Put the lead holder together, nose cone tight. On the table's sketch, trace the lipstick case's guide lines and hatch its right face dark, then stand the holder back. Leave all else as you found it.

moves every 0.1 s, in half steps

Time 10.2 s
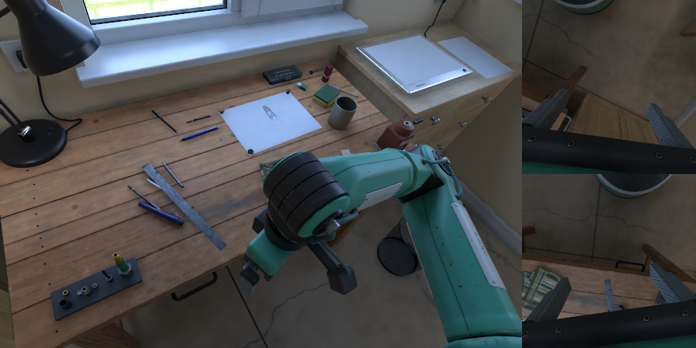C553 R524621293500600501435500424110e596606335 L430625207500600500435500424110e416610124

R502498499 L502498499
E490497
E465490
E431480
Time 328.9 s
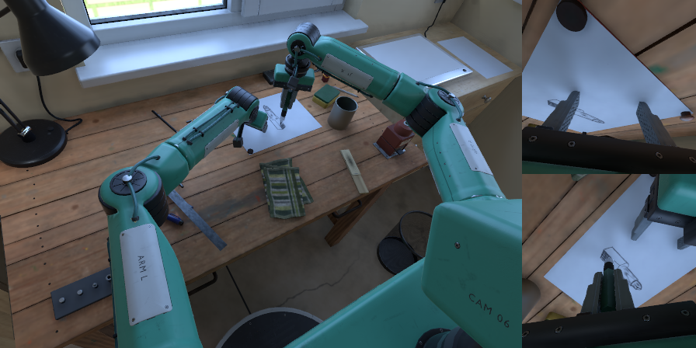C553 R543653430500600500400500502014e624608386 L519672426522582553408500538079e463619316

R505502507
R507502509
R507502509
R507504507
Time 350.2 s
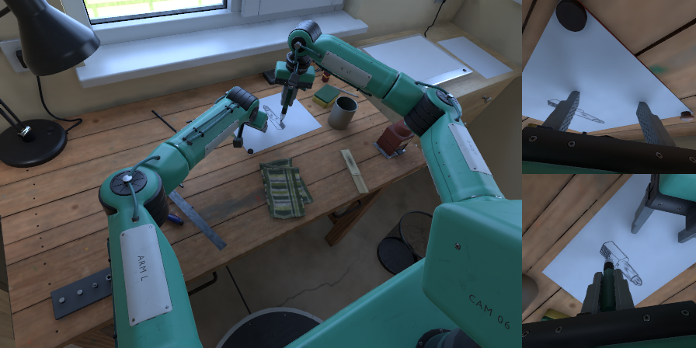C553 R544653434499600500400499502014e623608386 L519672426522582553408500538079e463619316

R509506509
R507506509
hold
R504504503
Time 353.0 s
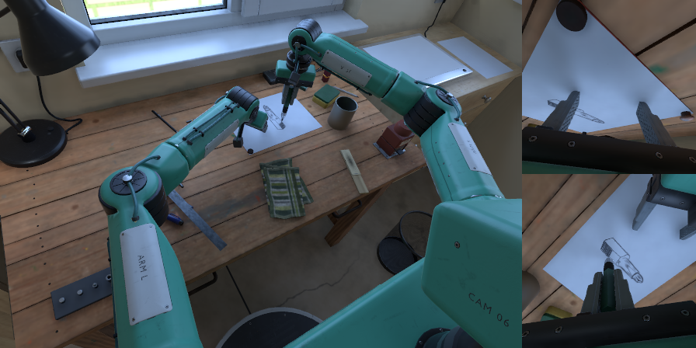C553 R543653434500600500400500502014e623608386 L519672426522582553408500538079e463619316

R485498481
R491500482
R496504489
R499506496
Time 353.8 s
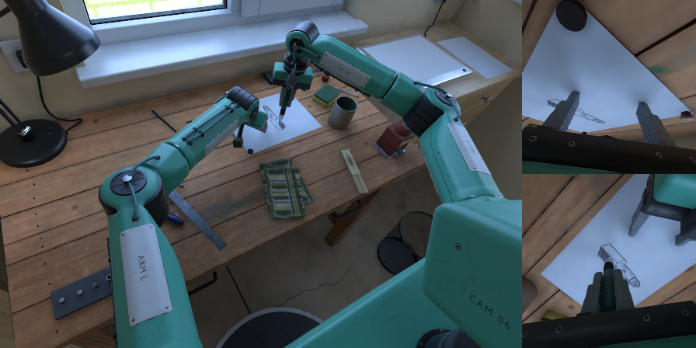C553 R542653433500600500400500502014e622608386 L519672426522582553408500538079e463619316

R507506509
R509506509
R509504509
R509504509
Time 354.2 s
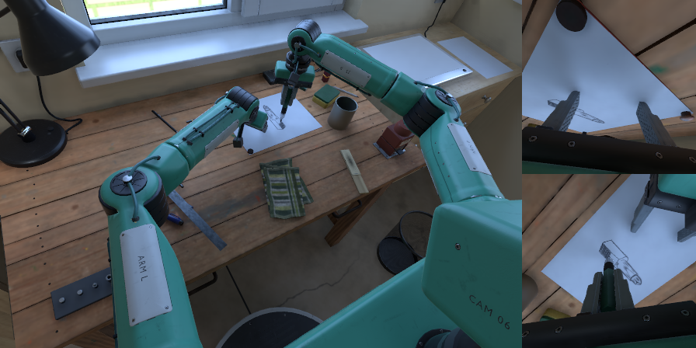C553 R543653434499600500400499502014e623608386 L519672426522582553408500538079e463619316

R509504507
R509504507
hold
hold
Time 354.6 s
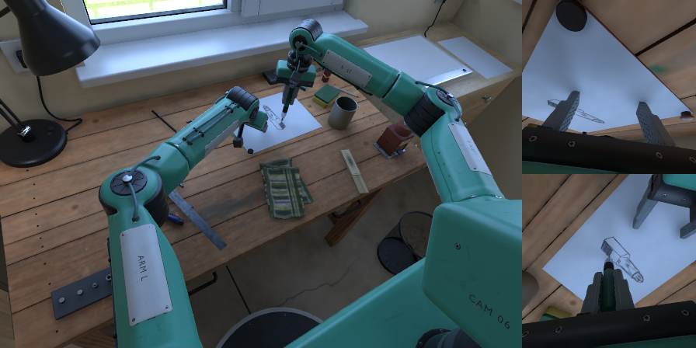C553 R544653435499600500400499502014e623608386 L519672426522582553408500538079e463619316

hold
R500500500
R498496498
R491494491
R482494483
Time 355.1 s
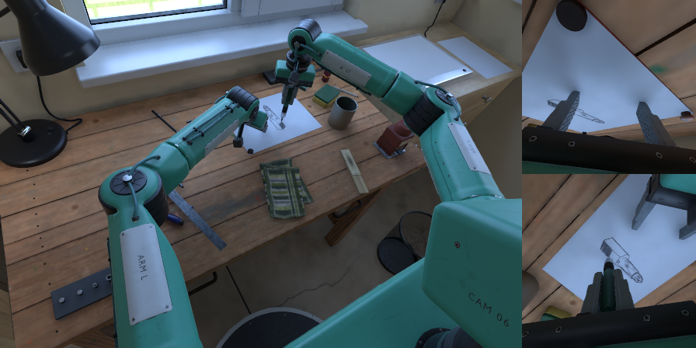C553 R543653434500600500400500502014e623608386 L519672426522582553408500538079e463619316

R485496481
R491500482
R496504489
R499506496
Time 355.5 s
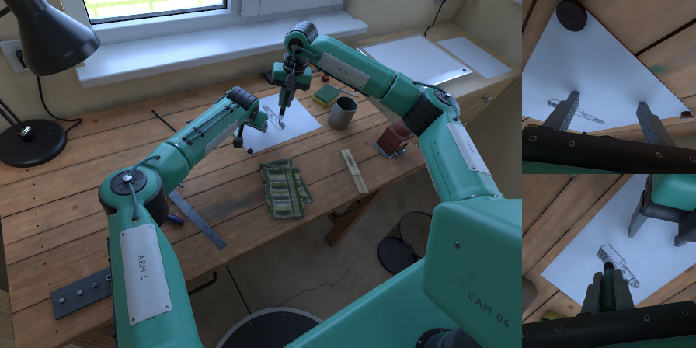C553 R541653432500600500400500502014e622608386 L519672426522582553408500538079e463619316

R500504500
R502504500
R503504505
R507504509
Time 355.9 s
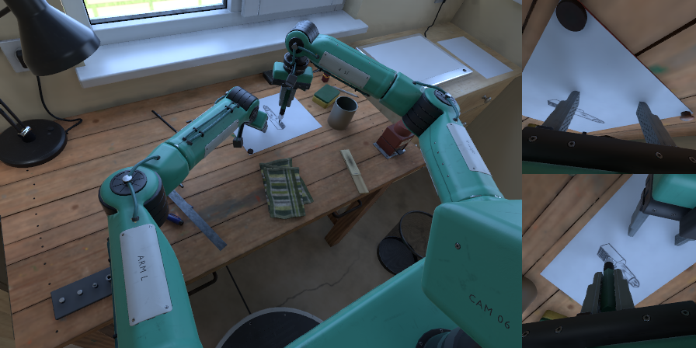C553 R542653433500600500400500502014e622608386 L519672426522582553408500538079e463619316

R509504509
R509504509
R509504509
R507504507
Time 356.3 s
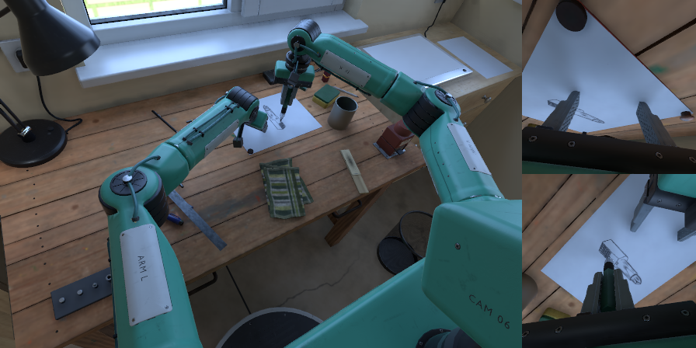C553 R543653435499600500400499502014e622608386 L519672426522582553408500538079e463619316

R507506507
R507504509
R507504507
hold
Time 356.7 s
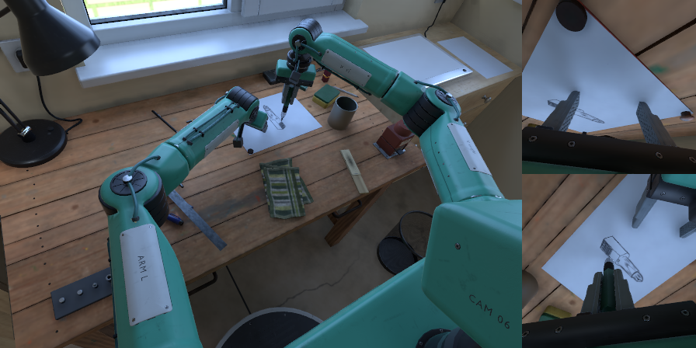C553 R544653436499600500400499502014e622608386 L519672426522582553408500538079e463619316

R502500498
R499496496
R492494489
R485494481
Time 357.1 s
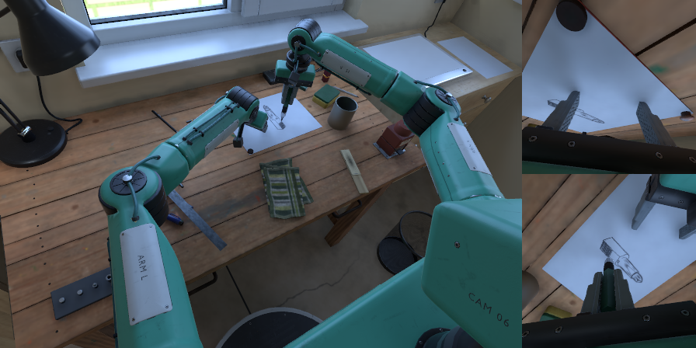C553 R543653435500600500400500502014e622608386 L519672426522582553408500538079e463619316

R485496481
R490500484e494496501
R496504489
R499506496
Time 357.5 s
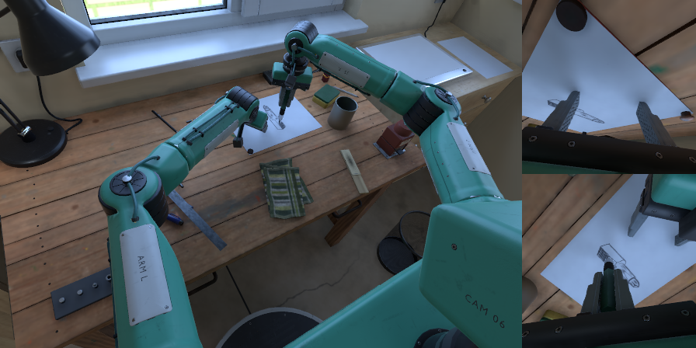C553 R542653432500600501400500502014e622607386 L519672426522582553408500538079e463619316

hold
R502504500
R503506505
R505506507
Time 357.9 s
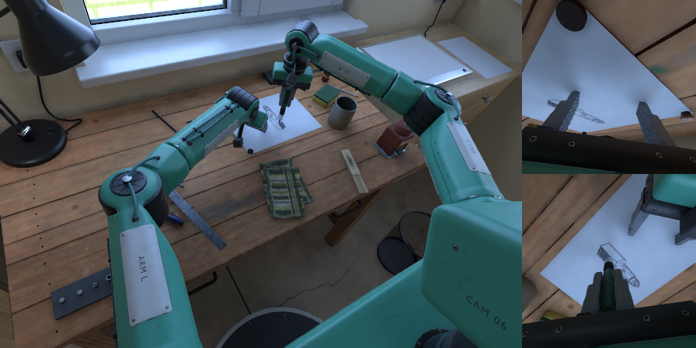C553 R542653433500600500400500502014e622607386 L519672426522582553408500538079e463619316

R507506507
R509506509
R509506509
R509506509
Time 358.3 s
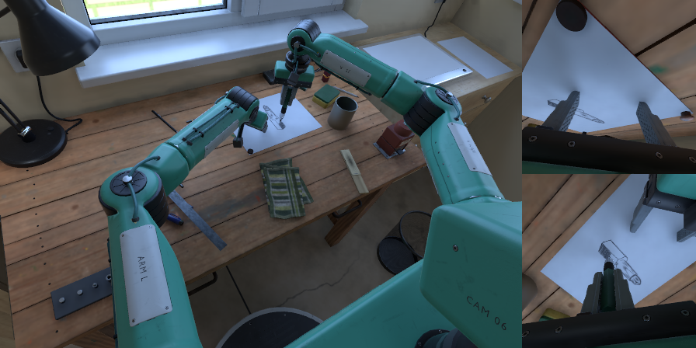C553 R543653434499600499400499502014e622607386 L519672426522582553408500538079e463619316

R509506509
R509506509
R509506507
hold
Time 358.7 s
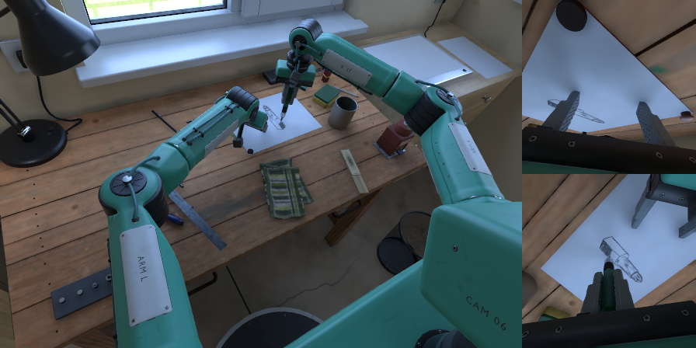C553 R544653436499600499400499502014e623607386 L519672426522582553408500538079e463619316

R504500501
R500496498
R491494491
R483494481
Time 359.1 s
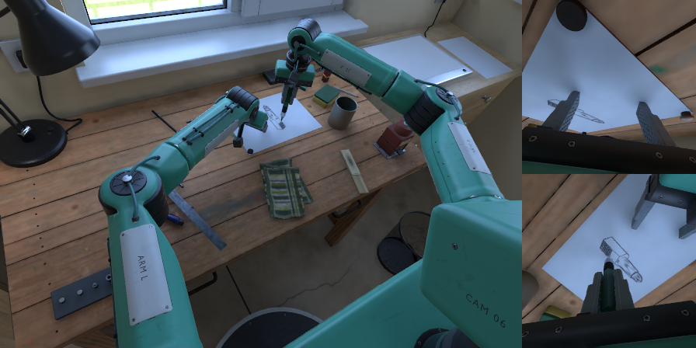C553 R543653435500600500400500502014e622607386 L519672426522582553408500538079e463619316

R485498480
R490502484
R495504491
R499506496
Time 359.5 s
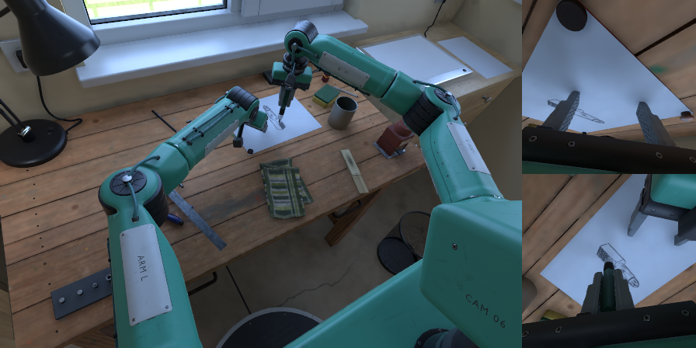C553 R541653432500600500400500502014e622607386 L519672426522582553408500538079e463619316

hold
R502506500
R505506505
R507506507
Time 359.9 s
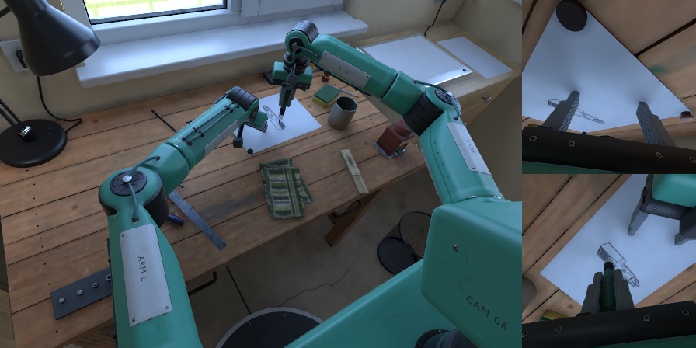C553 R542653433500600500400500502014e622607386 L519672426522582553408500538079e463619316

R509506509
R511504510
R511504510
R509506509
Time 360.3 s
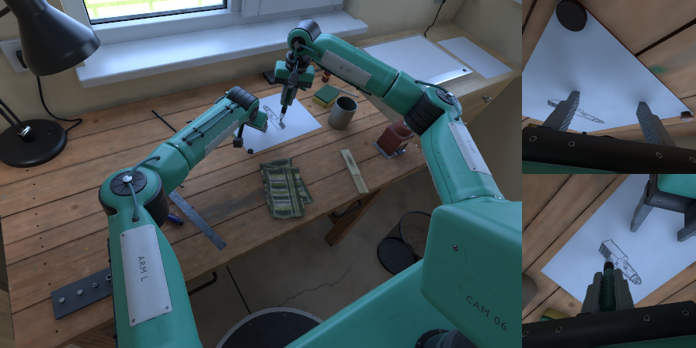C553 R543653434499600500400499502014e623607386 L519672426522582553408500538079e463619316

R509506509
R507506509
hold
hold
R502500502
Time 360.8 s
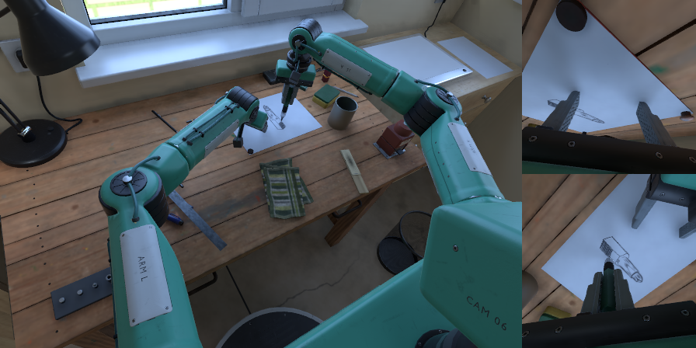C553 R544653436499600499400499502014e622607386 L519672426522582553408500538079e463619316

R500496500
R491496491
R485496481
R485498480
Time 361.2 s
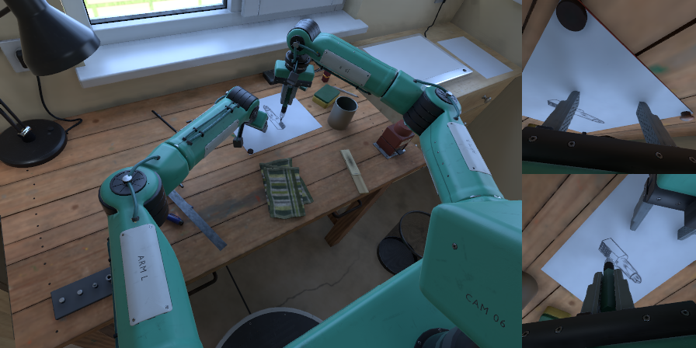C553 R543653434500600500400500502014e622607386 L519672426522582553408500538079e463619316

R490500484
R495504491
R499504496
R500506498
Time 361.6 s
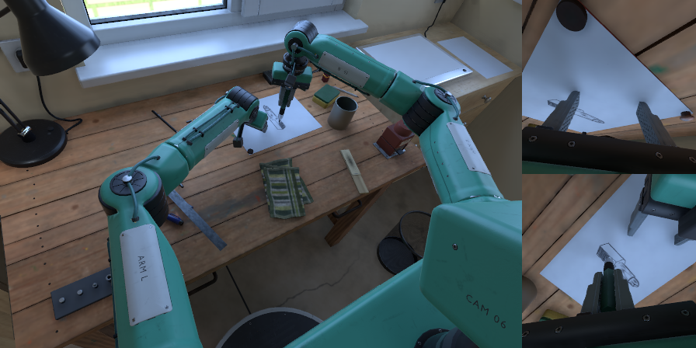C553 R541653433500600501400500502014e622607386 L519672426522582553408500538079e463619316

R502506500
R503504505
R507504507
R507504509
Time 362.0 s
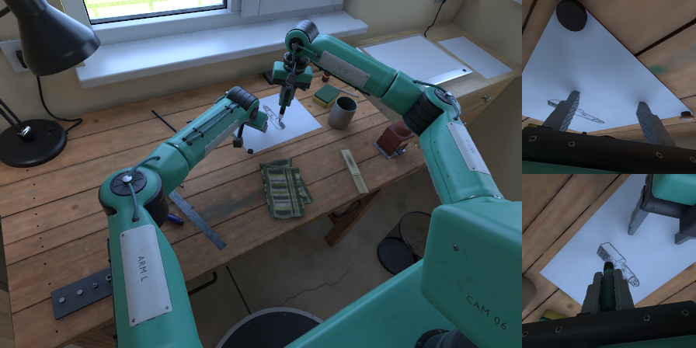C553 R542653433500600500400500502014e622607386 L519672426522582553408500538079e463619316

R509506509
R509506509
R508506511
R508506511
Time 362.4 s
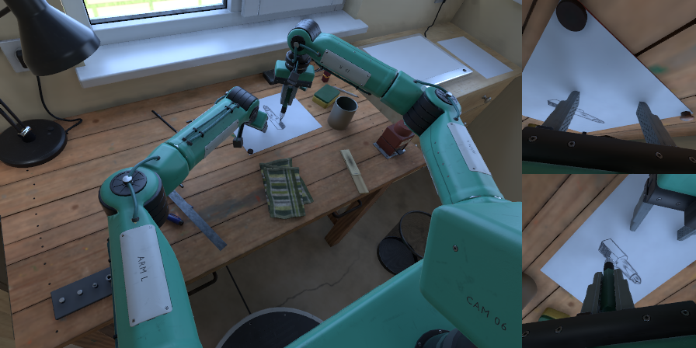C553 R543653435499600499400499502014e622607386 L519672426522582553408500538079e463619316

R509506509
hold
hold
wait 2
R504500503
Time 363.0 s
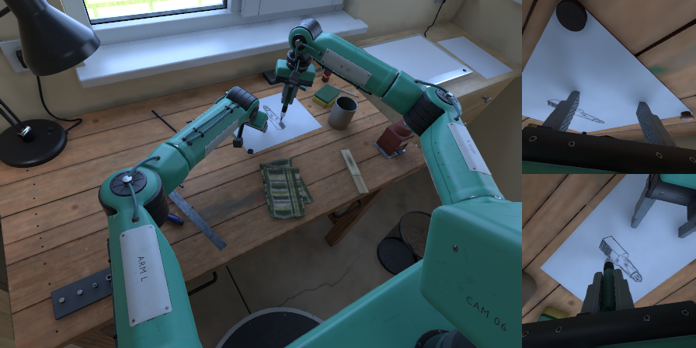C553 R544653436499600499400499502014e622607386 L519672426522582553408500538079e463619316

R502496500
R493496491
R485494481
R485496481
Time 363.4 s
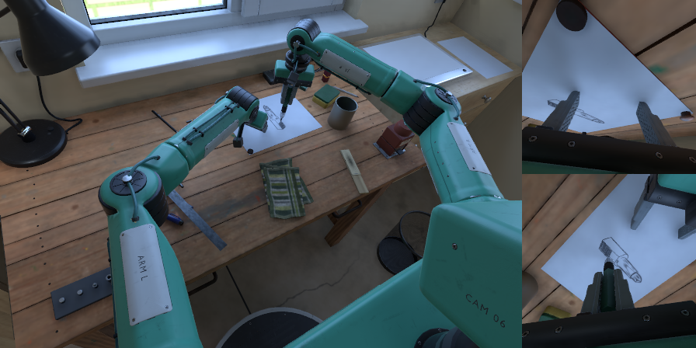C553 R543653435500600500400500502014e622607386 L519672426522582553408500538079e463619316

R488500484
R495504491
R499506496
hold
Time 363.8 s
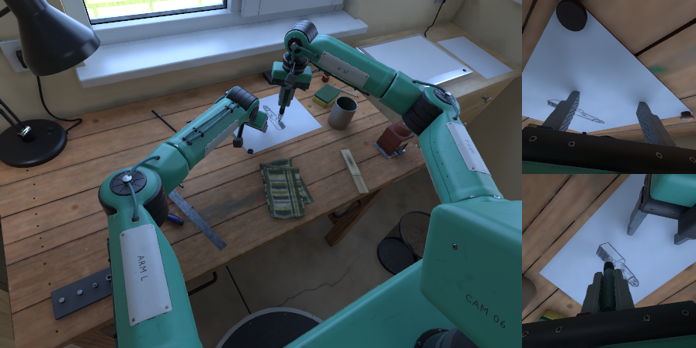C553 R541653433500600500400500502014e621607387 L519672426522582553408500538079e463619316

R502504500
R503506505
R507506507
R509506507
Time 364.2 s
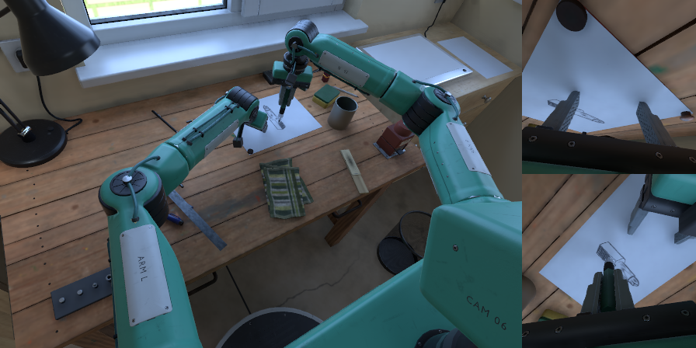C553 R542653433500600500400500502014e622607386 L519672426522582553408500538079e463619316

R509506509
R509506509
R509506509
R509506509
